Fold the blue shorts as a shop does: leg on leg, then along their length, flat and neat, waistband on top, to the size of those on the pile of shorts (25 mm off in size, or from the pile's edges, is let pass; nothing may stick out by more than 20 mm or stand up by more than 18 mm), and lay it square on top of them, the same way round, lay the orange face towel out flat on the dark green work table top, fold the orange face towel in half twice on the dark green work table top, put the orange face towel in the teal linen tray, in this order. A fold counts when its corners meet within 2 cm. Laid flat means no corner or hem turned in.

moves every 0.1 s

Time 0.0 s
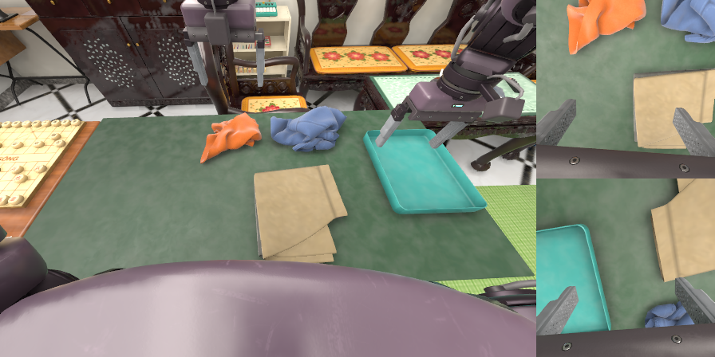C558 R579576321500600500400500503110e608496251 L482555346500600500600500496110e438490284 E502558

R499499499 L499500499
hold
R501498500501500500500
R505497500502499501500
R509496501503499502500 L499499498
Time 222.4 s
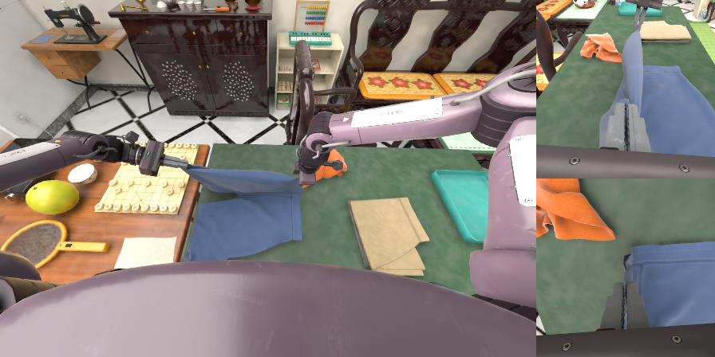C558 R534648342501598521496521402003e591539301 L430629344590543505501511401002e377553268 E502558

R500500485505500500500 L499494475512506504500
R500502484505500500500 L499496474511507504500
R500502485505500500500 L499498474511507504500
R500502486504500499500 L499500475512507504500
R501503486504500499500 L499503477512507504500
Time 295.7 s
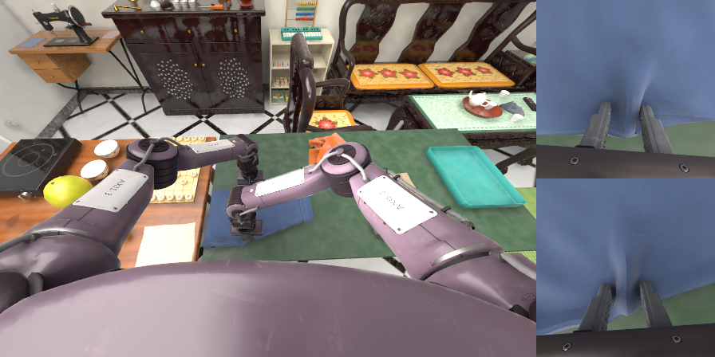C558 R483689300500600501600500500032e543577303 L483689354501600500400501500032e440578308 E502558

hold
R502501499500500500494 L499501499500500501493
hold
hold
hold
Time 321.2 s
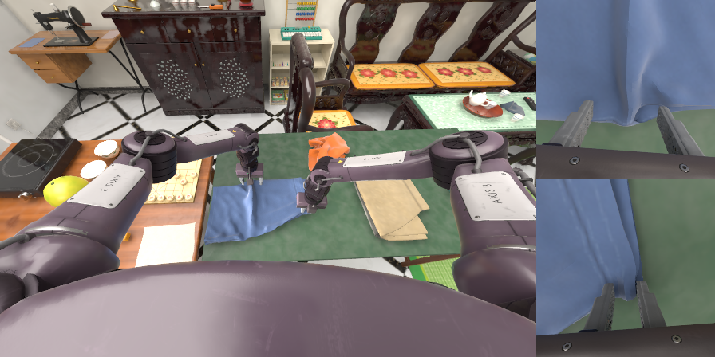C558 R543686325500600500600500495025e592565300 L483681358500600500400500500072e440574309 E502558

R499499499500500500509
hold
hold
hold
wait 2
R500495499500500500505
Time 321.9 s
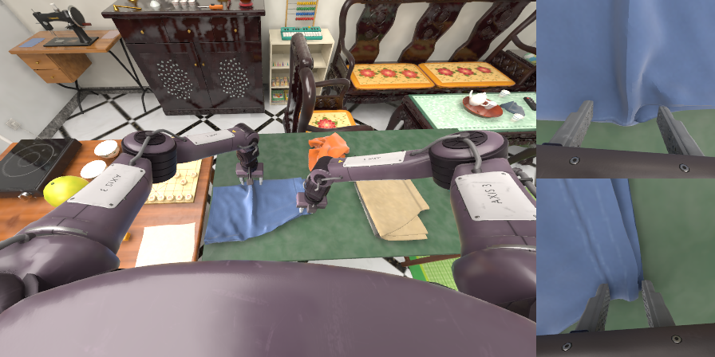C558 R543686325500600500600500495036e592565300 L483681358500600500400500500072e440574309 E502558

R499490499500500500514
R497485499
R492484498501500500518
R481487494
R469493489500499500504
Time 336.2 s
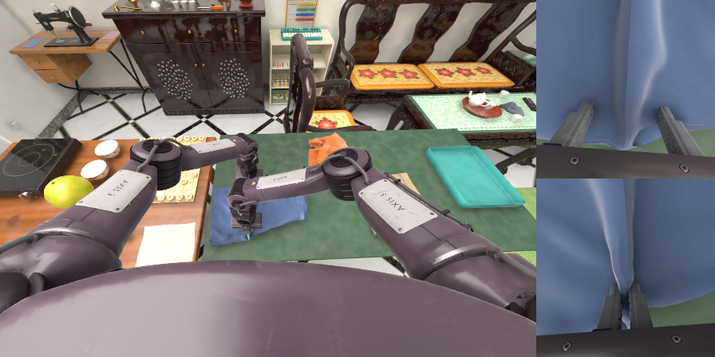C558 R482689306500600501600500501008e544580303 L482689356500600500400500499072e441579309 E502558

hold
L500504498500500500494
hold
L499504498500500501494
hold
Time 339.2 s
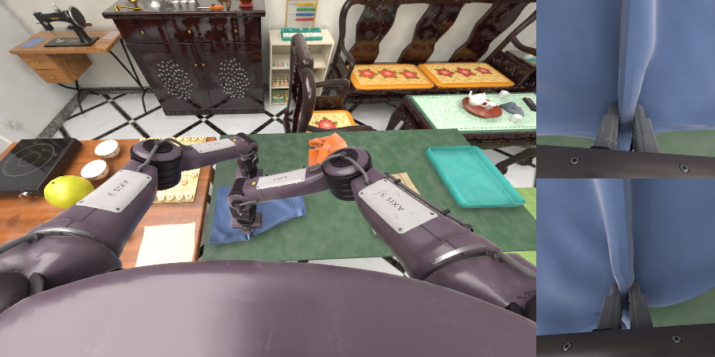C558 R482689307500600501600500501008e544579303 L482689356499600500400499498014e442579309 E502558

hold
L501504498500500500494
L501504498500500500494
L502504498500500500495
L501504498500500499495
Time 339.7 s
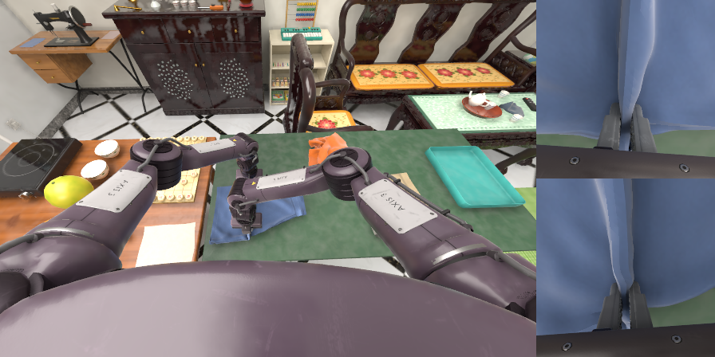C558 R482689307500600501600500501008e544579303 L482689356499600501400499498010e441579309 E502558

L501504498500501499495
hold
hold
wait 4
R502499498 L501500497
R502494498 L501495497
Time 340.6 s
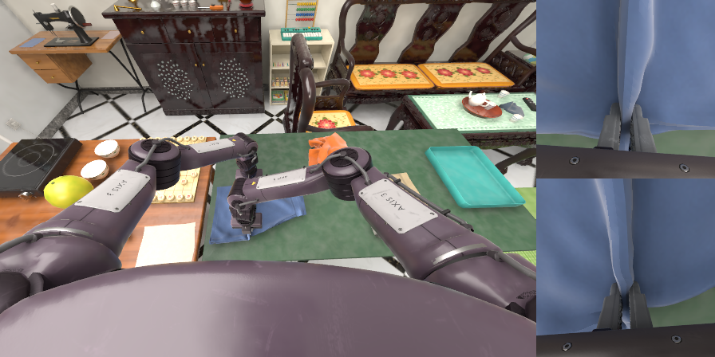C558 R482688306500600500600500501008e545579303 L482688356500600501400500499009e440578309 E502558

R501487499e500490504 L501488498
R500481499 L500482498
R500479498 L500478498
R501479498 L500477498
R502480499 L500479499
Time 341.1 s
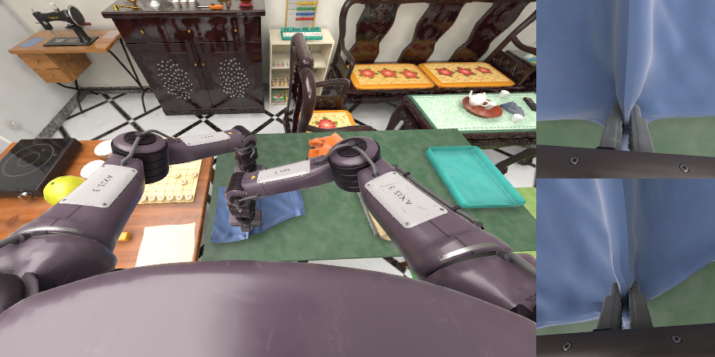C558 R482681305500600500600500501008e547574305 L482681355500600501400500499007e435574309 E502558

R501480499 L500480499
R501479499 L500479499
R501479499 L500478499
R501479499 L500479498
R500479499 L501479499
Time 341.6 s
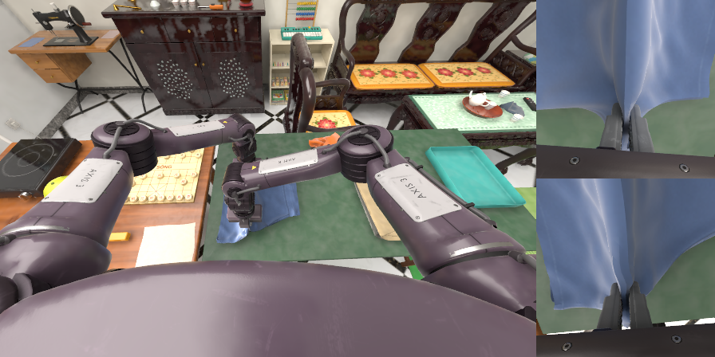C558 R482669306500600500600500501008e549568307 L482669355500600501400500499007e431568310 E502558

R500479498 L501479499
R501480497 L500480499
R501484498 L501484498
R500489499 L501487499
R500494499 L501492499
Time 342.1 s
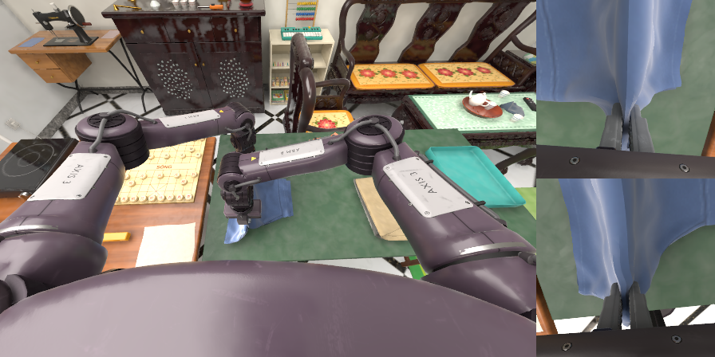C558 R482659305500600500600500501008e550564308 L482659355500600501400500499007e428564311 E502558

R501497499500500499500
hold
hold
hold
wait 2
R501494499e501494501 L501494499
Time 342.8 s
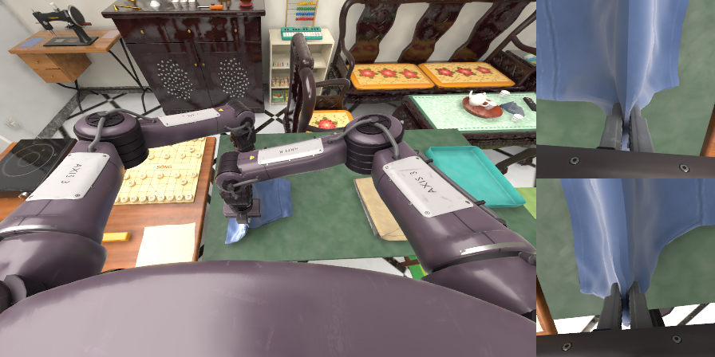C558 R482658305501600500600499501008e550563308 L482659355500600501400500499007e428563310 E502558

R502488499e501487502 L501487499
R502480499e502478503 L501479499
R502475498e501473503 L502474498e501482503
R502473498e500471502 L503472499e503476504
R501473498e499470500 L503472500e504476503
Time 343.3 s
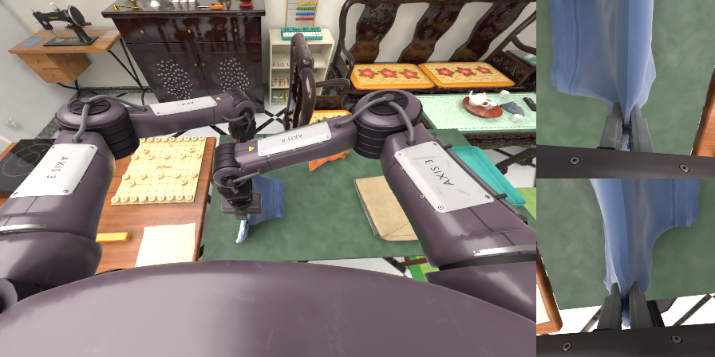C558 R483649305501600500600499501008e550551309 L482649355500600501400500499007e427555311 E502558

R501473499e500470499 L502473498e504477502
R501473499e501470498 L502472498e504475501
R503474498e503472497 L503474497e505476500
R504474498 L504473497e507477500
R506473499500499500500e507475496 L506472498500499500500e508477499
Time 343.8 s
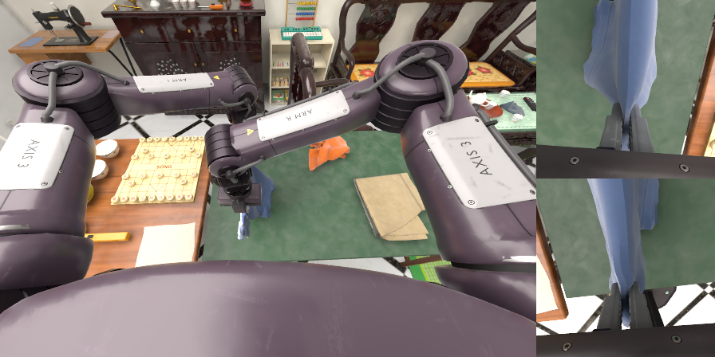C558 R484633305501600500600499501008e551536308 L483633355500600501400500499007e428542311 E502558

R508474498e508472494 L507474498500498500500e509478499
R510475497500498500500 L507475496500498501500e509479498
R510475496500498500500 L507475496500498500500e509479497
R510475496500498500500 L506476496500498500500e509478496
R510475496500498500500 L506477495500498500500e509479496
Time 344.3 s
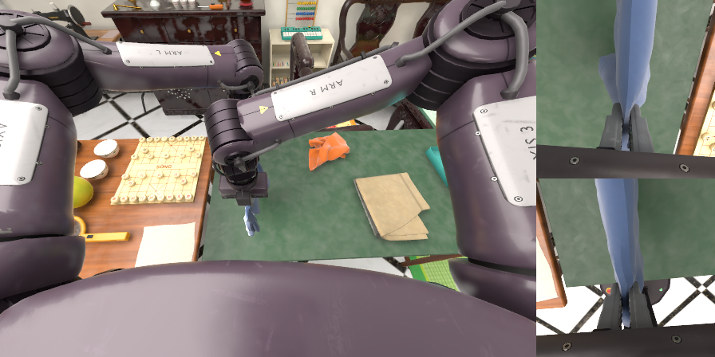C558 R488619304500600500600500504008e557524305 L486619354500600501400500495007e430529309 E502558

R508480497e510484494 L505480496
R506486498499499500500 L504485497500499500500e507489498
R503493499 L502492498
R501497499
hold
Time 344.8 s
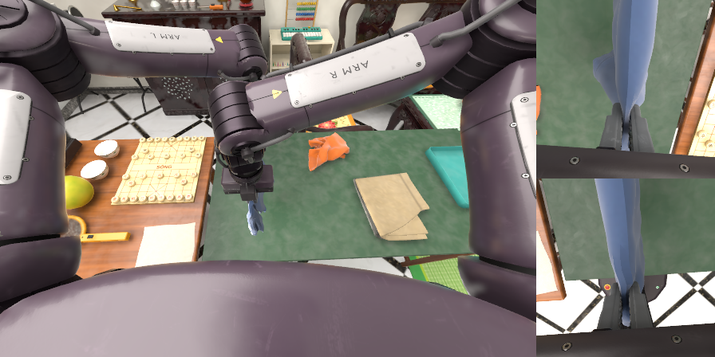C558 R490613304500600500600500506008e560519303 L488614353500600501400500493007e432523308 E502558

hold
hold
hold
hold
hold
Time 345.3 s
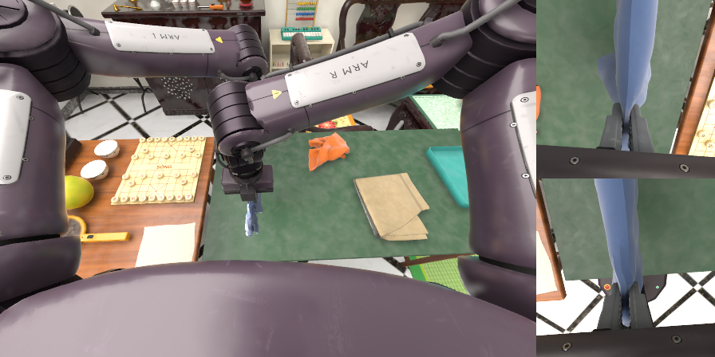C558 R490613304500600500600500506008e560519303 L488614353500600501400500493007e432523308 E502558

hold
hold
hold
hold
hold
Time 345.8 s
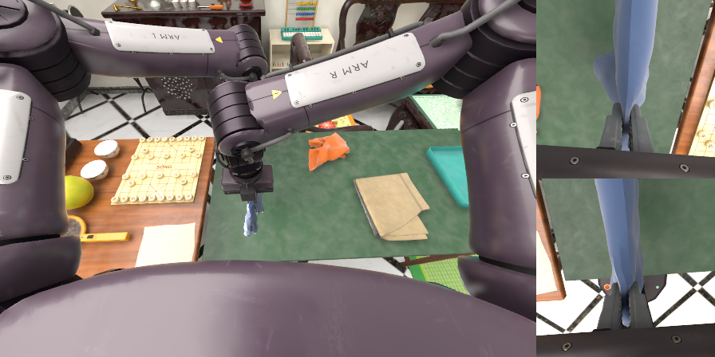C558 R490613304500600500600500506008e560519303 L488614353500600501400500493007e432523308 E502558

hold
hold
hold
hold
hold
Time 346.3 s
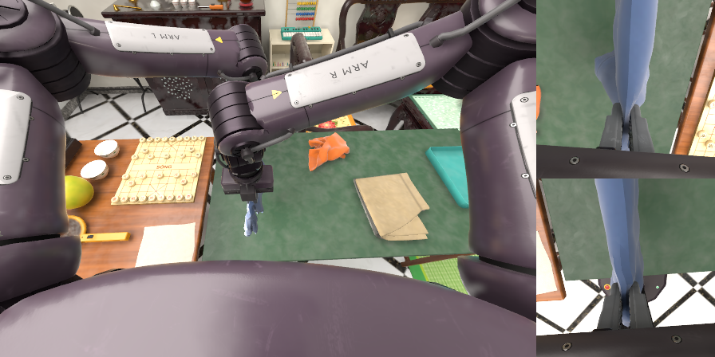C558 R490613304500600500600500506008e560519303 L488614353500600501400500493007e432523308 E502558

hold
hold
hold
hold
hold
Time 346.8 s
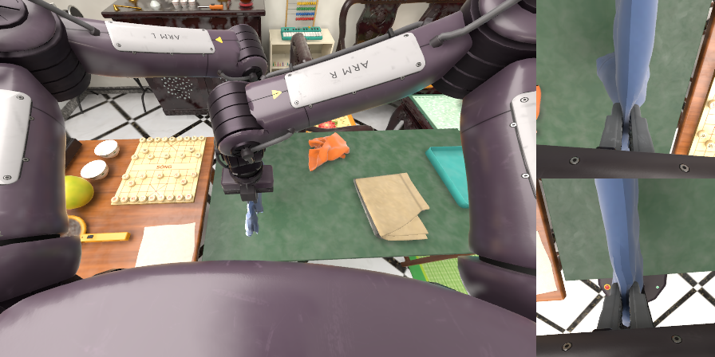C558 R490613304500600500600500506008e560519303 L488614353500600501400500493007e432523308 E502558

hold
hold
hold
hold
B501498495
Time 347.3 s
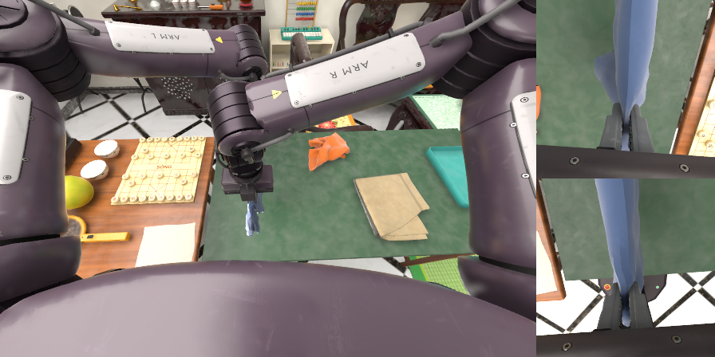C558 R490613304500600500600500506008e560519303 L488614353500600501400500493007e432523308 E502558

B504495486
B508492474
B512488462
B515484451
B517480442
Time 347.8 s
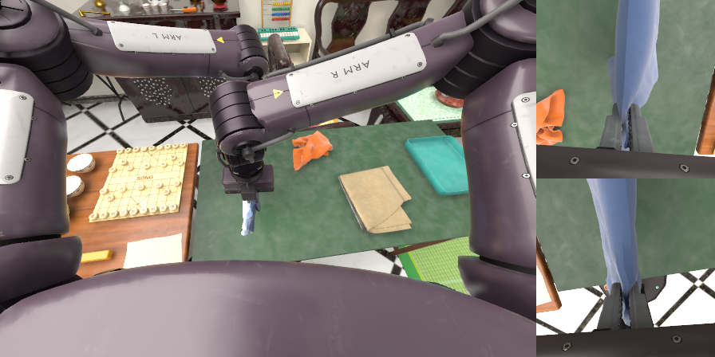C558 R491613304501600500600499506008e562519304 L489614353500600501400500493007e434524308 E502558

B518478435
B520476429
R501498497501500500500 B521475425
R501499498 B521474424
B521475424
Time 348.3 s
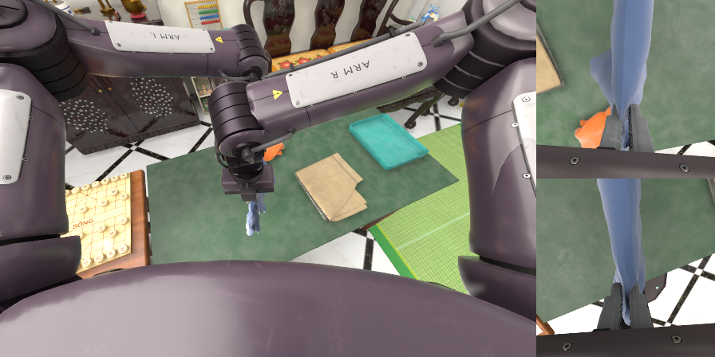C558 R491613304500600500600500506008e564519302 L488614353500600501400500493007e436523311 E502558

B521475426
B519477431
L500498498500500500500 B518479437
B516482444
B513484453
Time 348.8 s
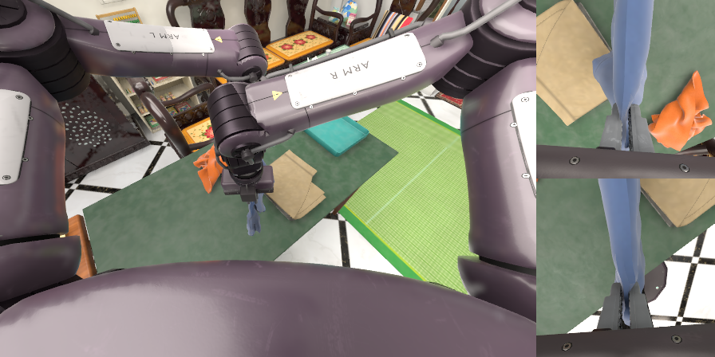C558 R490613303500600500600500506008e562519302 L488614352500600500400500493007e434523309 E502558

B510488464
B507492476
B504496488
R497499498 L497499498
hold
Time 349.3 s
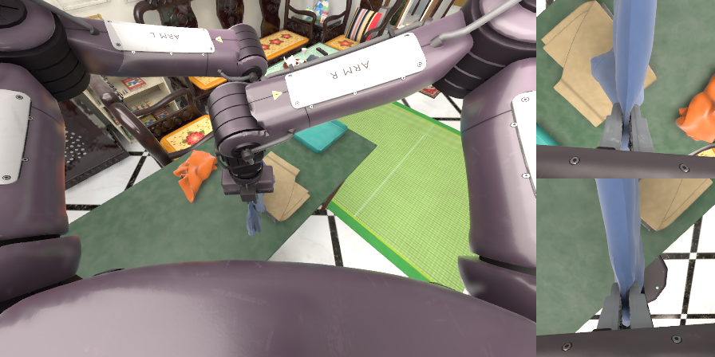C558 R490613303500600500600500506008e559519303 L488614352499600501400499493007e431523307 E502558

hold
hold
hold
hold
hold
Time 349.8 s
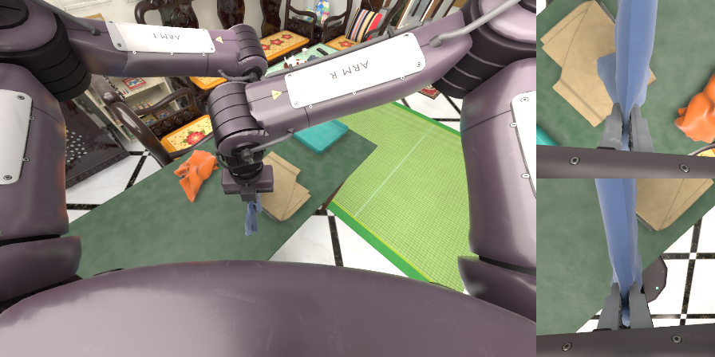C558 R491613304500600500600500506008e560519303 L488614353500600501400500493007e432523308 E502558

hold
hold
hold
hold
hold
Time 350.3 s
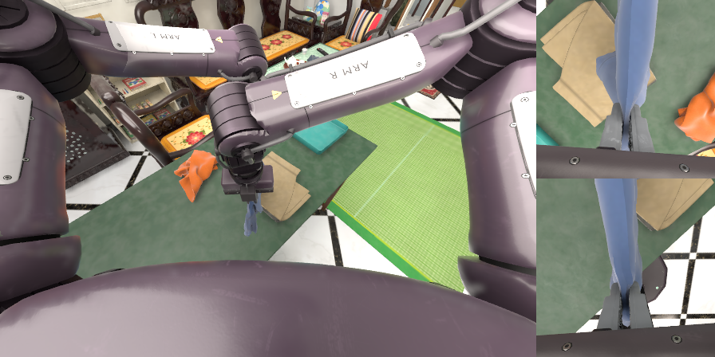C558 R491613304500600500600500506008e560519303 L488614353500600501400500493007e432523308 E502558

hold
hold
hold
hold
hold
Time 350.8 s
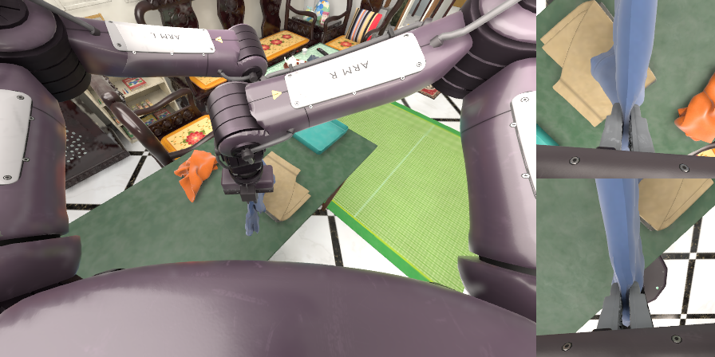C558 R491613304500600500600500506008e560519303 L488614353500600501400500493007e432523308 E502558

hold
hold
hold
hold
hold
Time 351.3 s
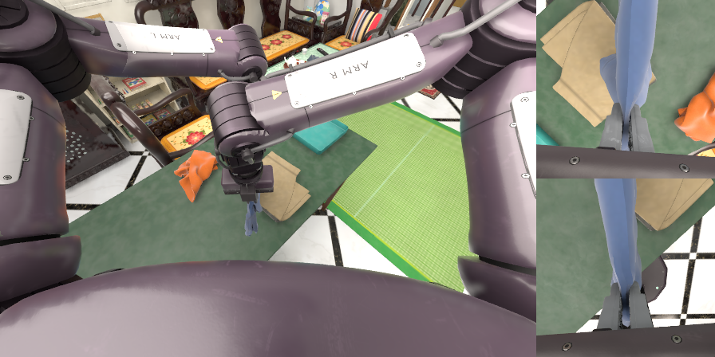C558 R491613304500600500600500506008e560519303 L488614353500600501400500493007e432523308 E502558

hold
hold
hold
hold
hold
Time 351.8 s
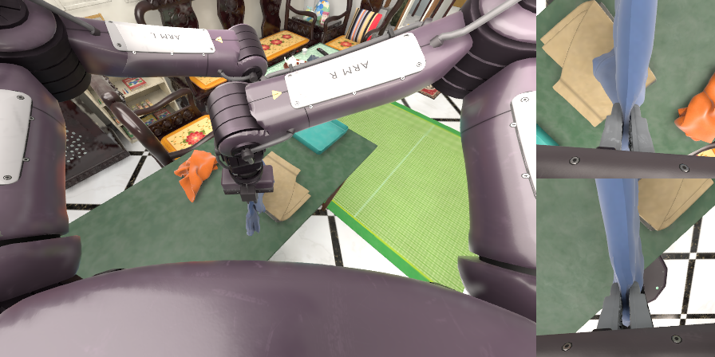C558 R491613304500600500600500506008e560519303 L488614353500600501400500493007e432523308 E502558

hold
hold
hold
hold
hold
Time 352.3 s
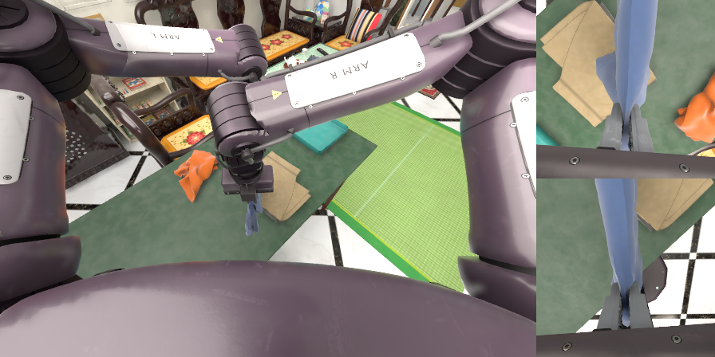C558 R491613304500600500600500506008e560519303 L488614353500600501400500493007e432523308 E502558

hold
hold
hold
hold
hold
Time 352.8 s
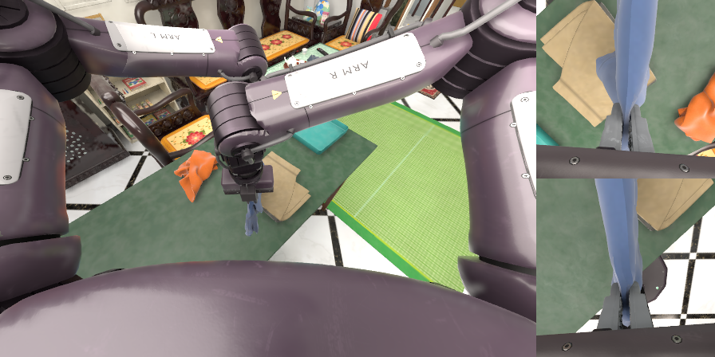C558 R491613304500600500600500506008e560519303 L488614353500600501400500493007e432523308 E502558

hold
hold
hold
hold
hold
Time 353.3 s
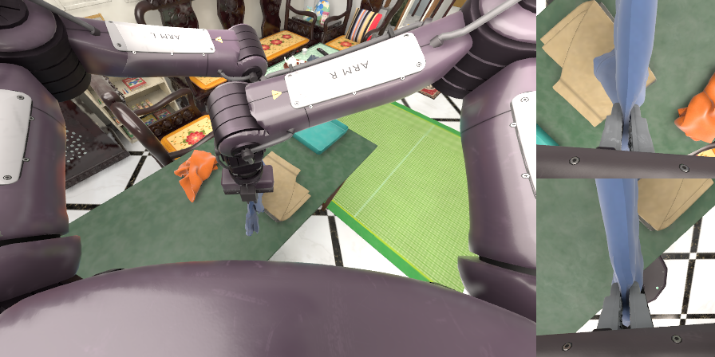C558 R491613304500600500600500506008e560519303 L488614353500600501400500493007e432523308 E502558

hold
R506499503501498499500 L502499503501498499500
R511499509501496497500e501490495 L504498508501496497500
R517499515502494496500e500483492 L507497513502495496500
R521498519503493495500 L509497517503493495500
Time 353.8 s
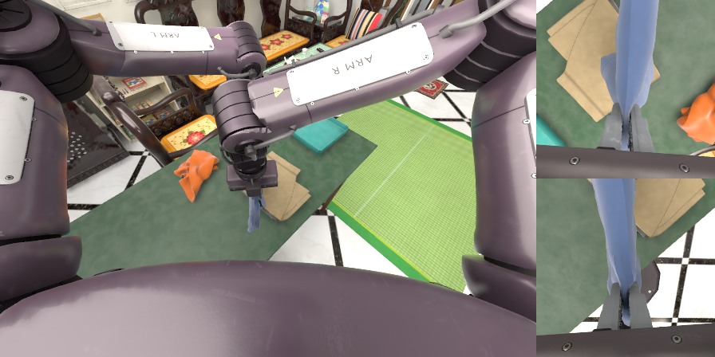C558 R495613308504600502599496512008e560515301 L489613357503600502401504488007e432524308 E502558

R523497520503492494500 L510496519503492494500
R523498519503491494500 L510496520503492494500
R523497520503492495500 L510497520503492494500
R524498521504492495500 L509498519504492494500
R524498521504492494500 L510497517504492494500
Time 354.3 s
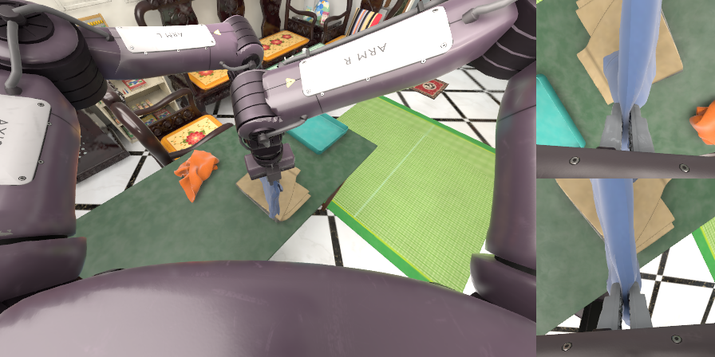C558 R507613320513599509595485526007e563511299 L495613368513599509405515474007e433528309 E502558

R523497520504492494500e502493495 L509497516504492495500
R522497521504492495500 L508498517505492495500
R522497522505492495500 L508498517505492495500
R523498522505492495500 L508498517505492495500
R523499522504492495500 L509500516504492495500
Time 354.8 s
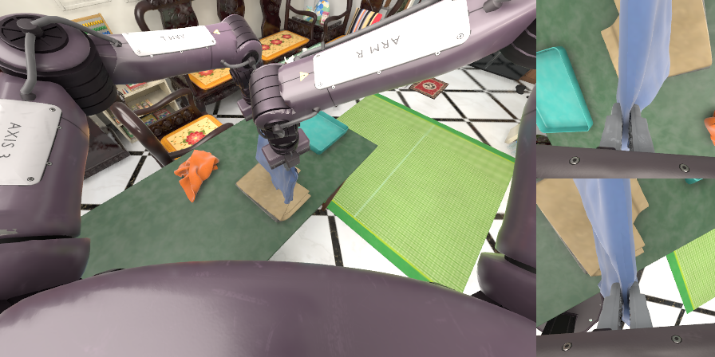C558 R520612333521596519588473539007e565508296 L499612378520596519412527461007e434531311 E502558

R522500522505492495500 L509500516505492495500
R521500522505492496500 L509500515505492495500
R520500521505492496500 L508500514505492496500
R521500522505492496500 L508500514506492496500
R522500522506493496500 L509500514506492496500
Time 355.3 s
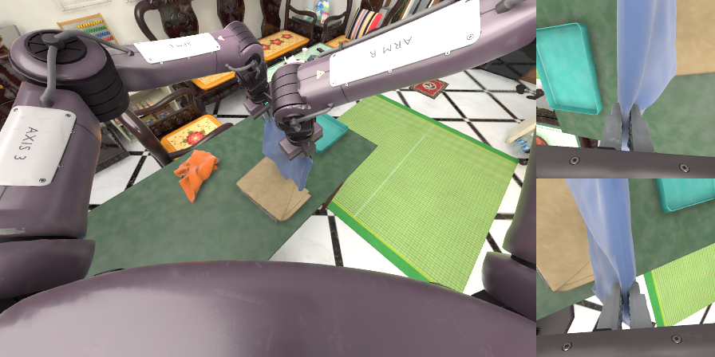C558 R531613345525592531579463549007e569508295 L504613387525592531421538451007e436535312 E502558

R522500522506493496500 L510500514505492496500
R521500522505492496500e516511504 L511500514506492496500
R520500523505492497500e524519506 L510501514506492497500
R520501523506492497500e526522506 L509501514506492497500
R520501522506492497500e525523504 L510500514506493497500
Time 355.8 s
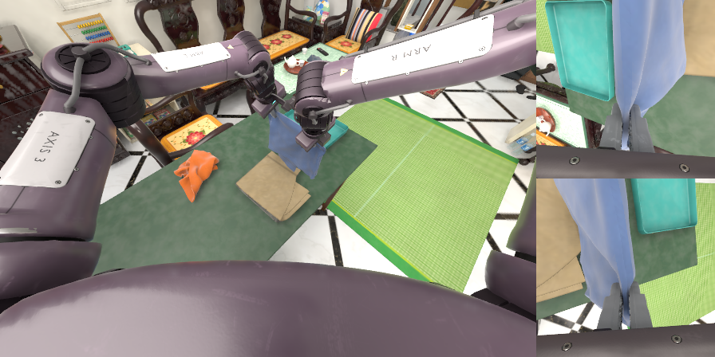C558 R541613357525587542569454555007e579514297 L509613395525587542431546445007e440539313 E502558

R519500521506493497500e523520502 L509500513506493497500
R518501520506493497500e521518500 L509500512506492497500
R513500517505494498500e517516500 L506500510505493498500
R509499512504496498500 L504500506504496498500
R504498506 L500499503
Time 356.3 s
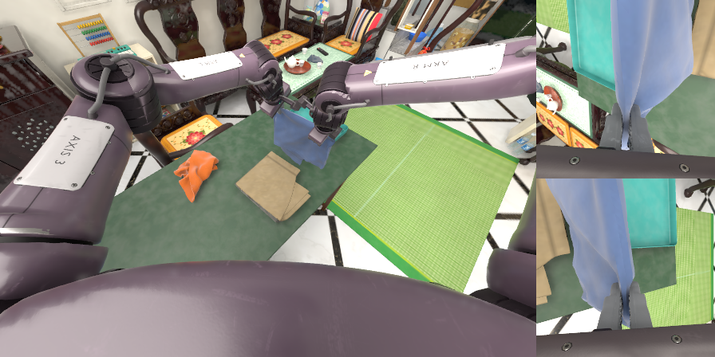C558 R551614369523581553559445559007e589522296 L514615402523581554441555441007e444542313 E502558

R500498500501499500500
hold
L499498498
hold
hold
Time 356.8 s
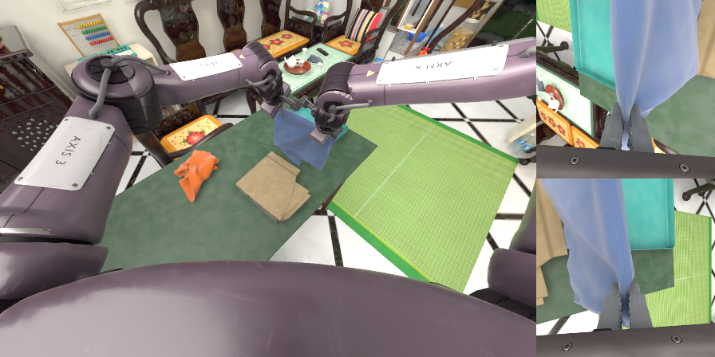C558 R552614370523581554559444559007e590522296 L514614403523581554441556441007e445542313 E502558

R499499499 L498499499
hold
hold
hold
hold
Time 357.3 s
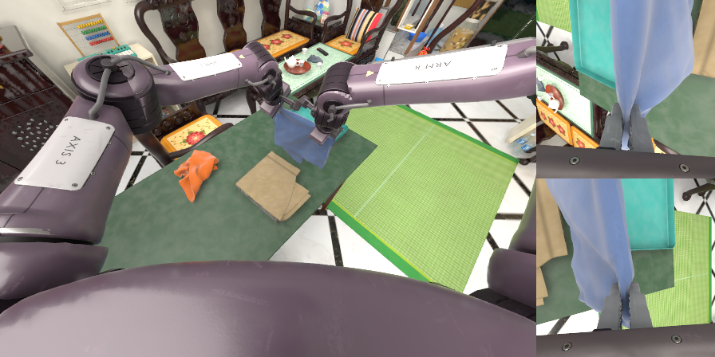C558 R551614370523581554559444559007e590522296 L514615403523581554441556441007e445542313 E502558

hold
hold
hold
hold
hold
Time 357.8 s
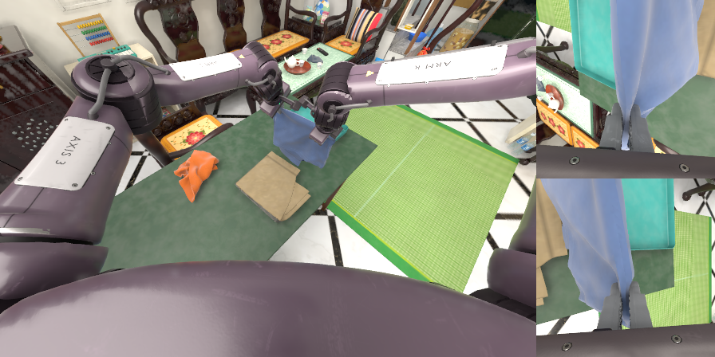C558 R551614370523581554559444559007e590522296 L514615403523581554441556441007e445542313 E502558

hold
hold
hold
hold
hold
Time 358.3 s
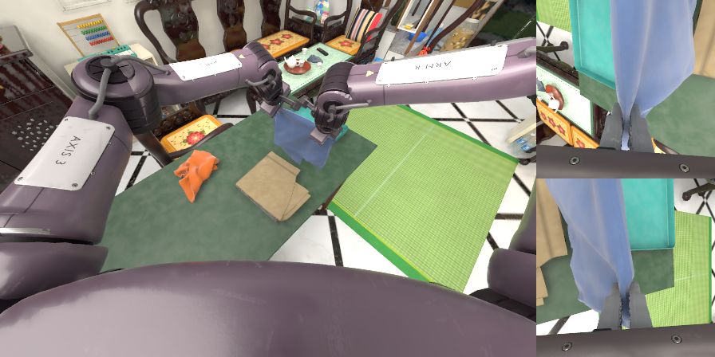C558 R551614370523581554559444559007e590522296 L514615403523581554441556441007e445542313 E502558

hold
hold
hold
hold
hold
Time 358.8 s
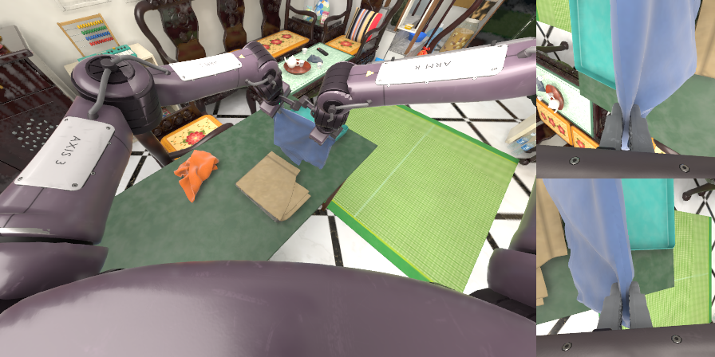C558 R551614370523581554559444559007e590522296 L514615403523581554441556441007e445542313 E502558

hold
hold
hold
hold
hold
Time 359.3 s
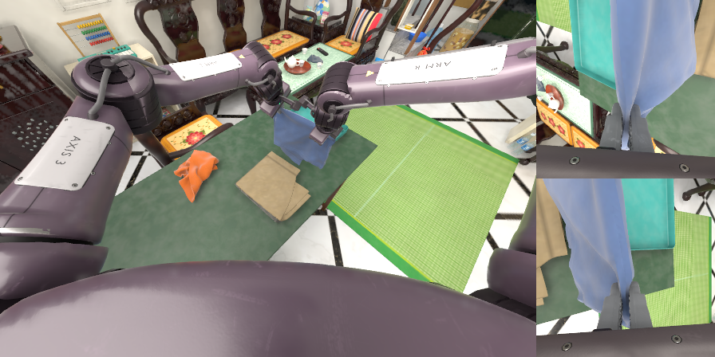C558 R551614370523581554559444559007e590522296 L514615403523581554441556441007e445542313 E502558

hold
hold
R502500500 L500500501
R504503503 L503502503501499500500
R506506506 L505505506
